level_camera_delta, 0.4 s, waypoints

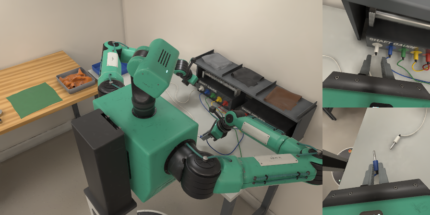R 211 983 960, -53 80 26, 45 2 89, 12. L 201 959 1363, 47 80 37, 64 -1 -77, 26. Base. Camera 1891, 0 64 77, 100 0 0

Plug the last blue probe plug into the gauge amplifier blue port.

R572467498500556499488 L500500500500500500500 B500500500
